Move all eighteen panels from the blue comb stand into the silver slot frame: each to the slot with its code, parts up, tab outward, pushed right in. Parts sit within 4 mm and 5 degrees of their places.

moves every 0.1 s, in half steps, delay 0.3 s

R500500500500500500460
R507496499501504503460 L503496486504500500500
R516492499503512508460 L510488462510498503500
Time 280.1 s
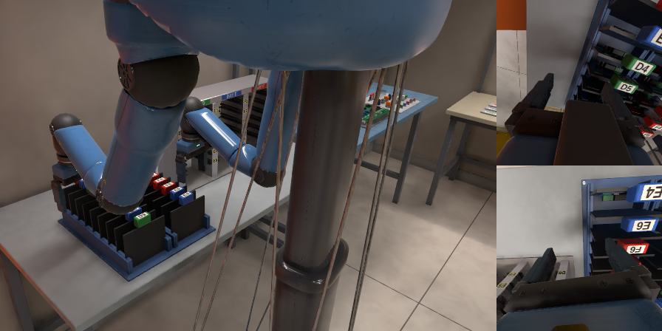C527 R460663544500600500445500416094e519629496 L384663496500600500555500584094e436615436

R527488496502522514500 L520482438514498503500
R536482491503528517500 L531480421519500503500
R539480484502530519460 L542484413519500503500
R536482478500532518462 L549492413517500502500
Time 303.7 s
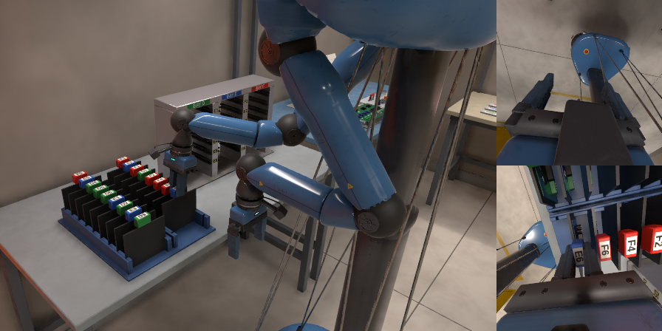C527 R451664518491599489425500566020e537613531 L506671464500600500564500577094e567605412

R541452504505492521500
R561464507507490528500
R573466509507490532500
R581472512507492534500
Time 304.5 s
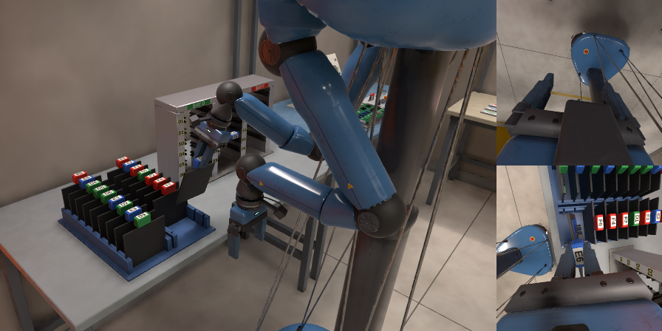C527 R471640521461592494424471558020e559624532 L506671464500600500564500577094e567605412

R559516549507494534500
R555522554507492534500
R553526553509490533500
R549530552511490534500
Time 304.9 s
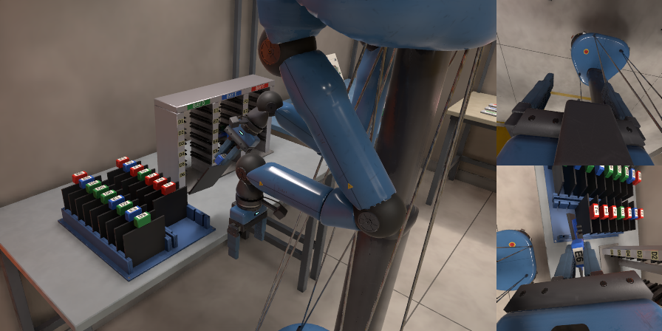C527 R485641529438578495432449553020e590630535 L506671464500600500564500577094e567605412

R546534551511492534500
R539534550513498530500
R532534546513502528500
R527536544512504526500
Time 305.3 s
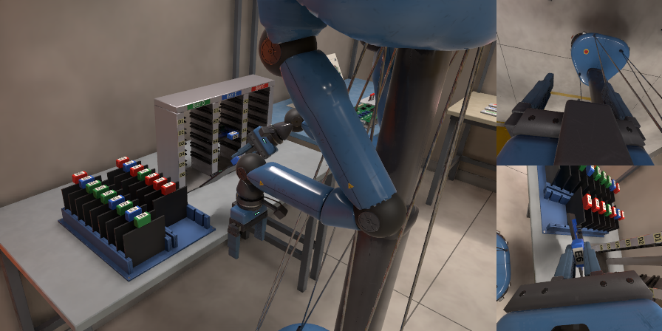C527 R497647541420560494444430544020e619625529 L506671464500600500564500577094e567605412

R525536543513508522500
R521536542512510519500
R517540540513510517500
R514540539513512517500
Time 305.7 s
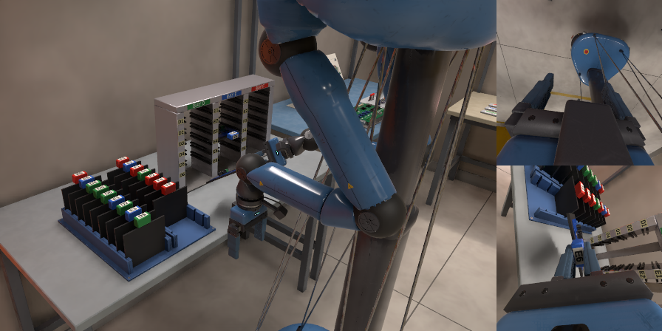C527 R504655551409542500461416538020e627619516 L506671464500600500564500577094e567605412

R511540540512514515500
R510540542512514513500
R508540543512514513500
R506540549514516514500
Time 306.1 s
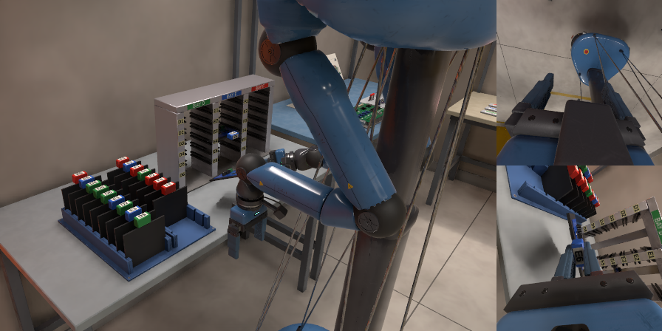C527 R507664560405529511476409533020e624619510 L506671464500600500564500577094e567605412

R505536557516518514500
R507532569517522512500
R509528580520526509500
R514520590523528506500
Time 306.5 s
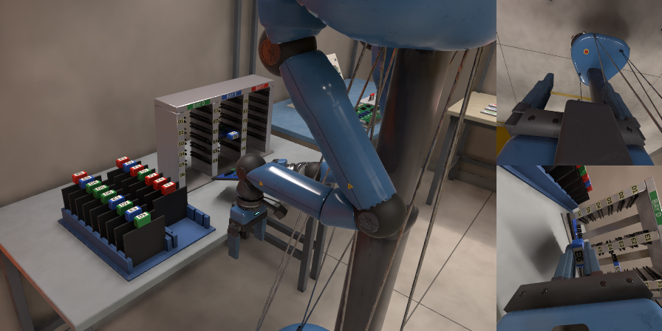C527 R509673571405517525489404525020e617622510 L506671464500600500564500577094e567605412

R517512593524526504500
R519504581521522501500
R517498564515516499500
R514496539511508500500
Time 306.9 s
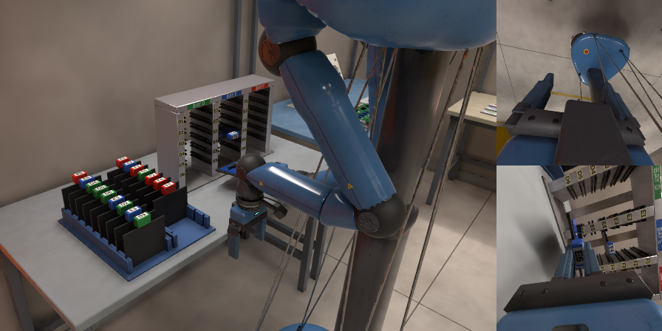C527 R511679587410507542499401513020e607626516 L506671464500600500564500577094e567605412

R508496520506504500500
hold
hold
hold
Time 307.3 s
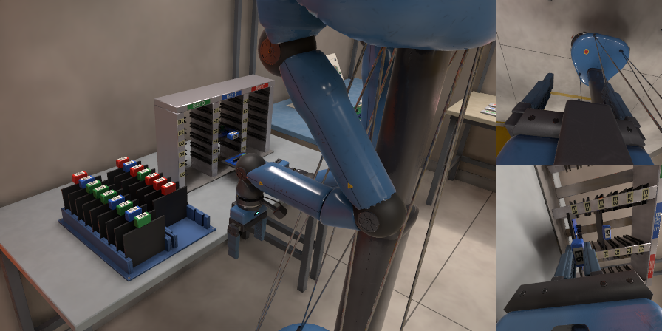C527 R514680601415501553500400501020e600628520 L506671464500600500564500577094e567605412

R500498500
R497498503
R486498514
R471498528
R450498544
R435498557502500501500
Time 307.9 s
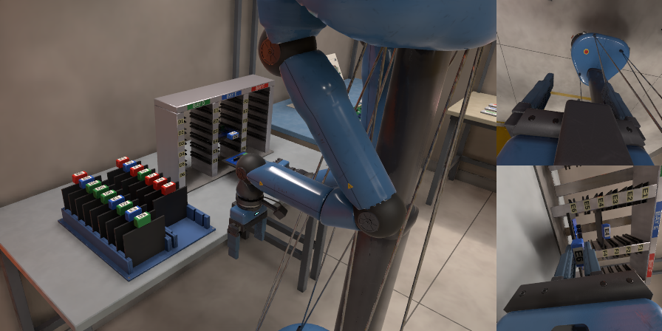C527 R514679602416500554500400500020e599628520 L506671464500600500564500577094e567605412

R427500565
R427500567
R438498554
R457498537
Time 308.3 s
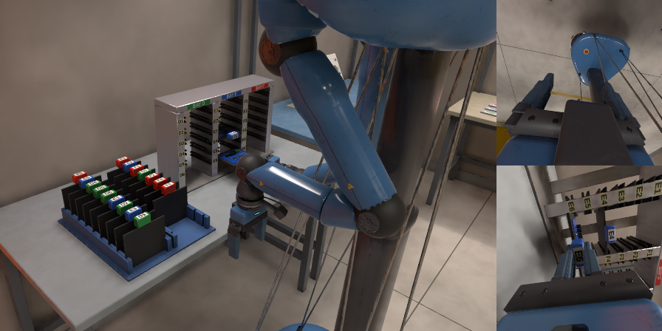C527 R504679611416499554500400500020e592629531 L506671464500600500564500577094e567605412

R475498521
R488498509500500500514
R497498501500500500511
hold
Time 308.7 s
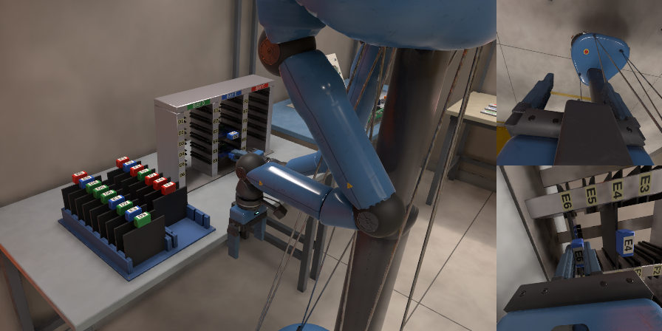C527 R490679624416499554501400500020e580628545 L506671464500600500564500577094e567605412

R500498500
hold
hold
hold
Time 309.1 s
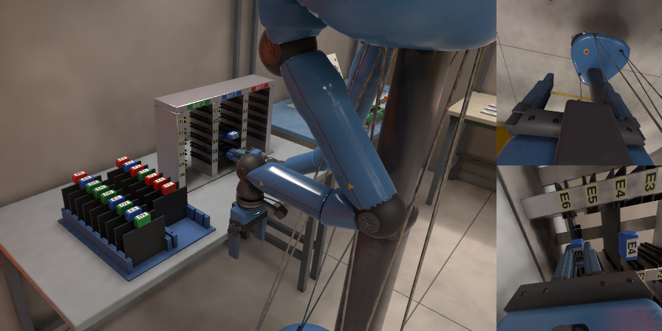C527 R489679624416500554500400500028e579628547 L506671463500600500564500577094e567605412

hold
hold
hold
R524500481
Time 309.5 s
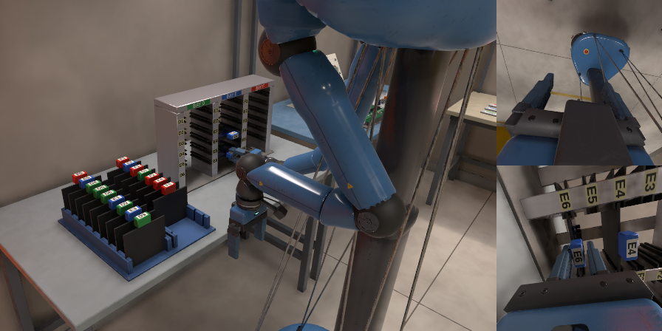C527 R489679624416499554500400500031e579628547 L506671464500600500564500577094e567605412

R543500458498498499500
R532500446489492494500
R513496447483484488500
R503494452482484485500
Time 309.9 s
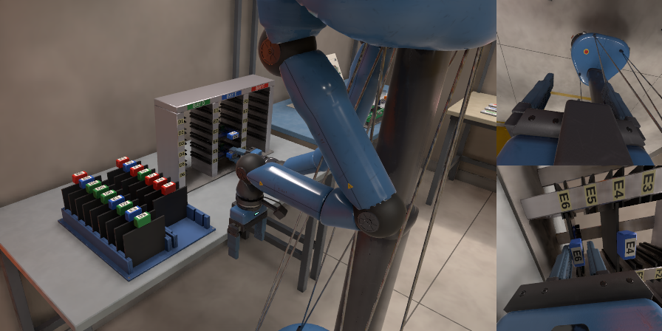C527 R489679624416499554501400499031e581629544 L506671464500600500564500577094e567605412

R499494457483488483500
R493492461485488484500
R490488462486490486500
R486488461488490487500
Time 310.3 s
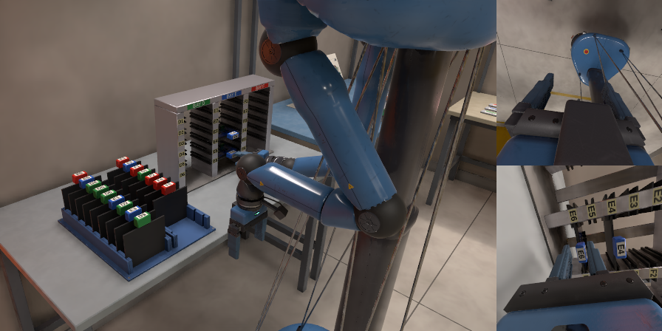C527 R496679612412512546492401510031e591629533 L506671463500600500564500577094e567605412

R485488460488490485500
R479486463488492485500
R475488463488494485500
R471488462486494484500
